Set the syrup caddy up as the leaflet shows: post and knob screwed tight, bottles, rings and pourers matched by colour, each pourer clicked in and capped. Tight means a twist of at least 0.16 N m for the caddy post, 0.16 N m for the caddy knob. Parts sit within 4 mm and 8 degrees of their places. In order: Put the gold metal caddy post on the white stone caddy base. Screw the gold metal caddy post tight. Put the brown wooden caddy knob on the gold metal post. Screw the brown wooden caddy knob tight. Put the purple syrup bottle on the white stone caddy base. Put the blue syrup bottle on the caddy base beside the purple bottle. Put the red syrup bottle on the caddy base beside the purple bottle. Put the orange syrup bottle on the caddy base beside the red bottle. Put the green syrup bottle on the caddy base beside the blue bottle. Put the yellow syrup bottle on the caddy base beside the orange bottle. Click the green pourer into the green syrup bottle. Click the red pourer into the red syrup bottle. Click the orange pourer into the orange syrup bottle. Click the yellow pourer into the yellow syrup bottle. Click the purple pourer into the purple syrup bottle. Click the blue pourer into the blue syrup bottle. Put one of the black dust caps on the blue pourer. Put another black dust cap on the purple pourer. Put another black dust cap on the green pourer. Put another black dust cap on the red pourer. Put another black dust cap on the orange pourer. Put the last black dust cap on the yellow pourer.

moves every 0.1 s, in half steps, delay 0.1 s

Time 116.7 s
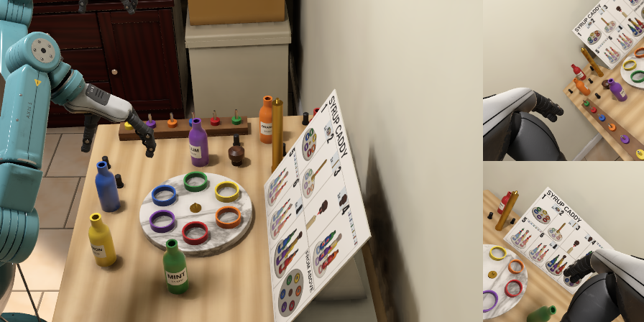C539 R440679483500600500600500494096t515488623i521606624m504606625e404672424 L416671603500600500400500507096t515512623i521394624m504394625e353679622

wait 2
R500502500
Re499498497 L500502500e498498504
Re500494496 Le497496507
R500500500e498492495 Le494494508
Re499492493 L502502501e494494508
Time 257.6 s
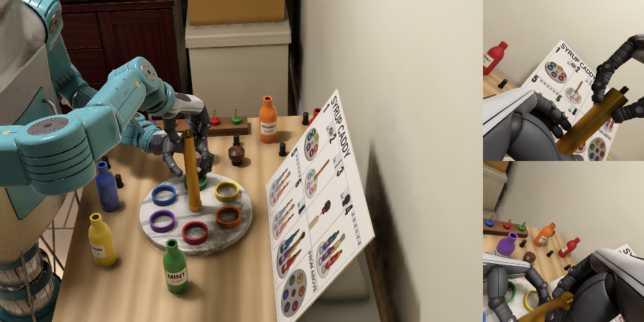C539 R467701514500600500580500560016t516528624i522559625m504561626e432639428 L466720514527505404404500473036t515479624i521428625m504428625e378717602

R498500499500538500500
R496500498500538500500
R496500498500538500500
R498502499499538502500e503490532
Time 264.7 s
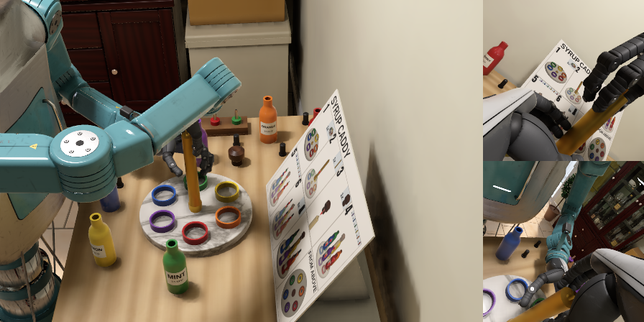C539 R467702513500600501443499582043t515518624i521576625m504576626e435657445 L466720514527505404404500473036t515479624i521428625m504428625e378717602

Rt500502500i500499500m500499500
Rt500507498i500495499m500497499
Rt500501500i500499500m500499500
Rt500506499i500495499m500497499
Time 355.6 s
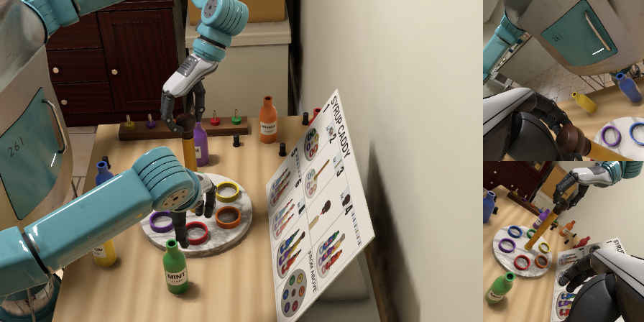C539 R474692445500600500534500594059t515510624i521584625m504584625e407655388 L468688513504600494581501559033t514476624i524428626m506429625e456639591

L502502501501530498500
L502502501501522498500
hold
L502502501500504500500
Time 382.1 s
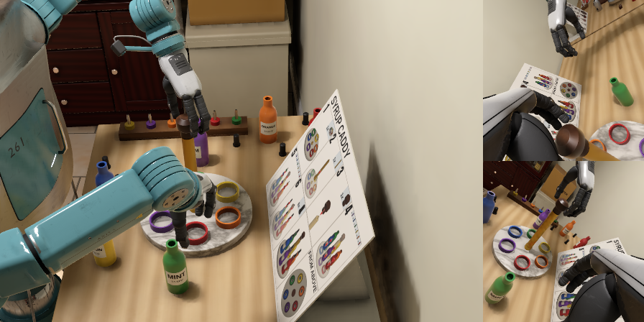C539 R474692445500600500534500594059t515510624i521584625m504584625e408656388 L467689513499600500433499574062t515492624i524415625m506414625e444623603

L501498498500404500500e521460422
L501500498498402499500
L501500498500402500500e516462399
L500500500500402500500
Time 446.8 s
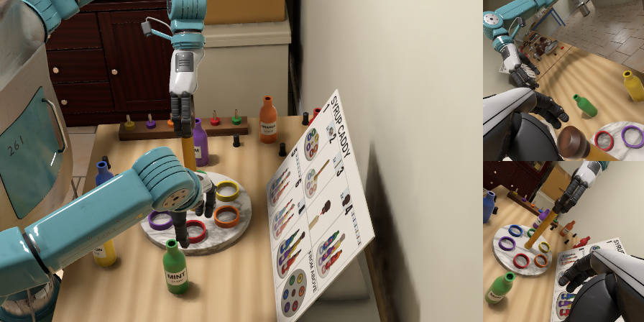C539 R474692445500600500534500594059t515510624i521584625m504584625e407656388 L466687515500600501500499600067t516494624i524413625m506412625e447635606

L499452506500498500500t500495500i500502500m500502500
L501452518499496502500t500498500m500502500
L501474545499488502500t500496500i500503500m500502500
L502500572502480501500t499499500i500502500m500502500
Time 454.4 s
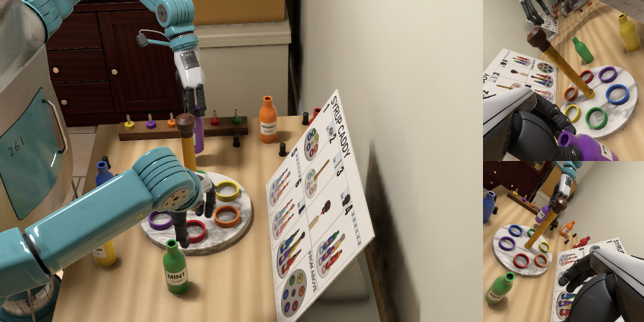C539 R474692445500600500534500594059t515510624i521584625m504584625e408656388 L465713558500600500461500592013t515468624i524440626m506440625e413654635

L480474476500522500500
L475486469500524500500
L469496466500526500500
L468498465500526500500
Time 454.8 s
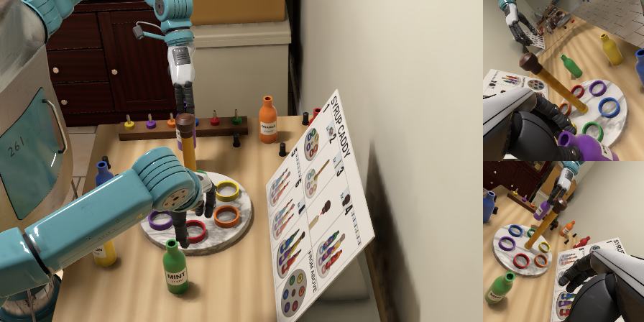C539 R474692445500600500534500594059t515510624i521584625m504584625e408656388 L460708553500600501477499597013t515468624i524440626m506440625e415653634

Re500502500 L468496463499526502500e527484488
L469496462499526502500
L469496462500524500500
L466498460500524500500
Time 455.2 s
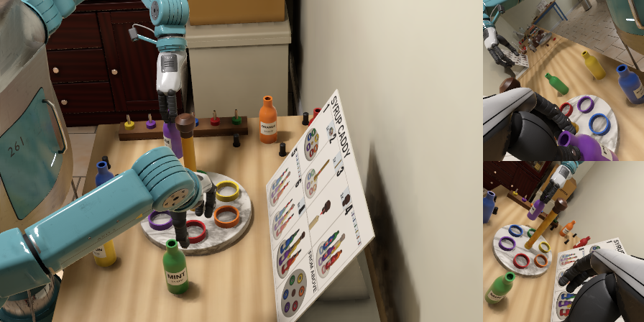C539 R474692445500600500534500594059t515510624i521584625m504584625e408656388 L454707545500600500496500600013t515468624i524440626m506440625e421650631

L465498451500520500500
L469498437499514502500
L477498430499504502500e560474455
L486496430498494499500
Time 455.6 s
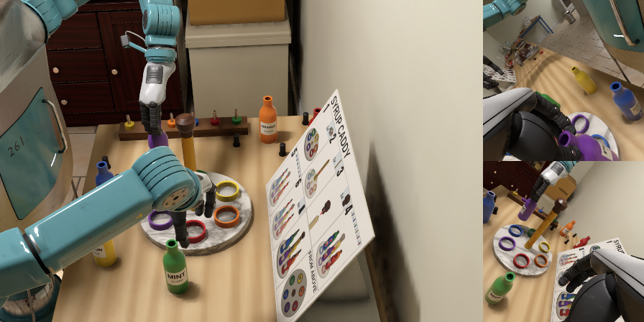C539 R474692445500600500534500594059t515510624i521584625m504584625e408656388 L447707534500600501509499600013t515468624i524440626m506440625e430647626

L492498430498488499500
L494500431498482499500
L498500442498480499500
L501500454496480498500e532486460
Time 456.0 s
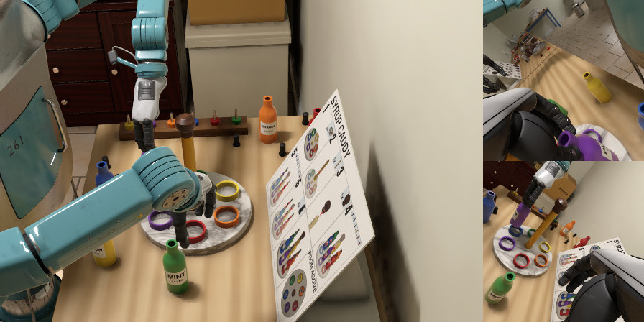C539 R474692445500600500534500594059t515510624i521584625m504584625e408656388 L445707519500600500499500600013t515468624i524440626m506440625e443642614

L503502466496478498500
L504500473497478497500
L505500476497480497500
L506500478496480498500
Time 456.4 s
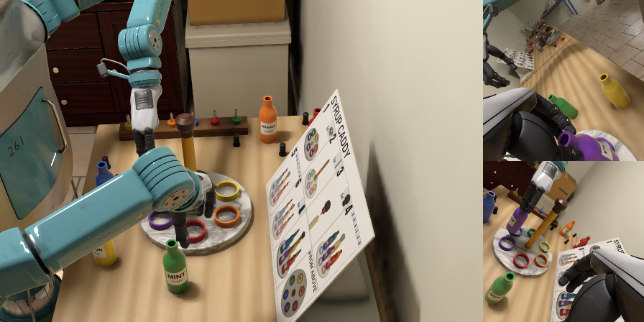C539 R474692445500600500534500594059t515510624i521584625m504584625e408656388 L446707512502600499484501599013t515468624i524440626m506440625e448640607

L506502478496480498500
L506504478497482497500
L506510478499484497500
L505516480498486499500
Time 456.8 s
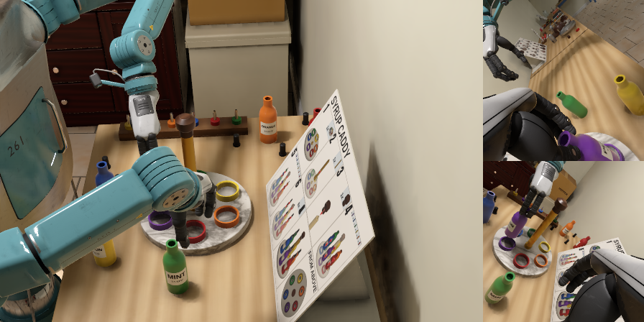C539 R474692445500600500534500594059t515510624i521584625m504584625e408656388 L447709507504600497469504595013t515468624i524440626m506440625e453644601

L507518485498492499500t502481494i497513495m500510495
L507518490
L505516494
L502510496
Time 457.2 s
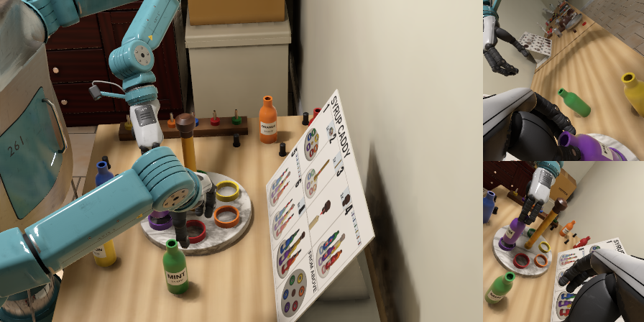C539 R474692445500600500534500594059t515510624i521584625m504584625e408656388 L448712504504600497466504594013t515468624i524440626m506440625e454647598

L503504499
hold
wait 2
L498502499
L498504499501500498500
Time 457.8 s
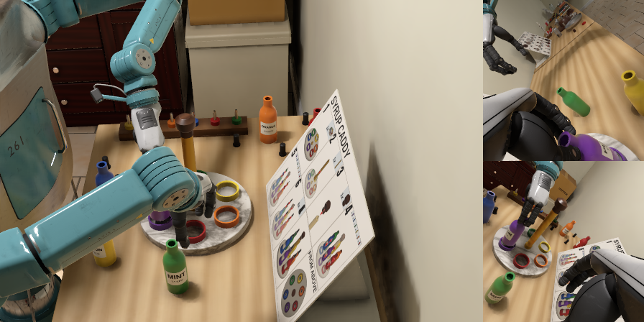C539 R474692445500600500534500594059t515510624i521584625m504584625e408656388 L449713504504600497466505594013t515468625i524441626m506440625e455648597

L500508500
L500510500501500498500
L499510502
L499510502
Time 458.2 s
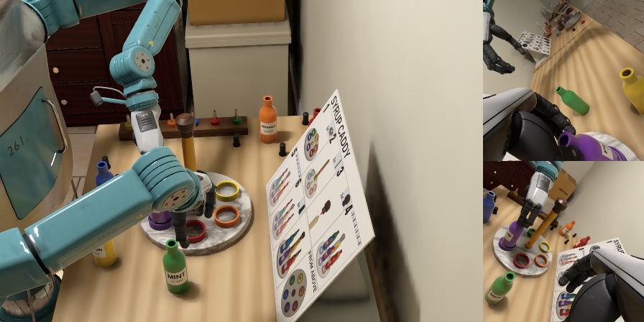C539 R474692445500600500534500594059t515510624i521584625m504584625e408656388 L449715504505600497466504594013t515468625i524441626m506440625e455650597

L502512501
L502514501
L500514500e502502496
L500512500
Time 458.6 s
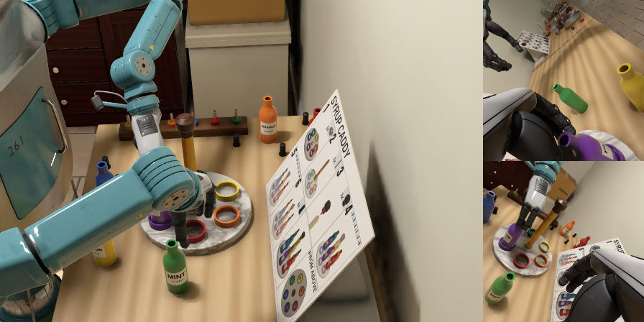C539 R474692445500600500534500594059t515510624i521584625m504584625e408656388 L449718504505600497466504594013t515468625i524441626m506440625e455651597

L500508500
L500506500
hold
Lm500508496
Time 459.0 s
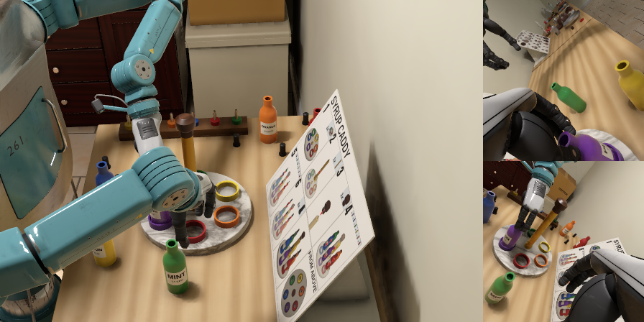C539 R474692445500600500534500594059t515510624i521584625m504584625e408656388 L449719504506600497466505594013t515468625i524441626m506440625e455652596

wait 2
Lt501490497i499506498m500504498
Lt500501500i500501500m500501500
Li500499500m500499500
L500504500t500501500i500498500m500498500
Lt500501500i499498500m500497500
Lt500502500i499497500m500497500
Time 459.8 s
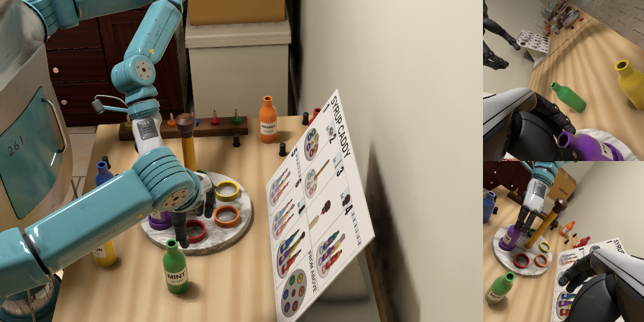C539 R474692445500600500534500594059t515510624i521584625m504584625e408656388 L449720504506600497466504594017t515471625i524438626m506438625e455652596

Lt500508499i500490499m500492500
Lt500514499i500484499m500487500
Lt500510500i500488500
Li500494500
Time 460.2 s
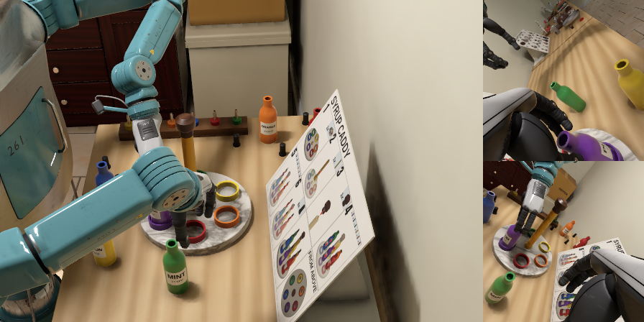C539 R474692445500600500534500594059t515510624i521584625m504584625e408656388 L449720504505600497466504594038t515480624i523426625m506428625e455652596

hold
hold
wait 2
L500494500502500501500
L500486500501502503500m500499500
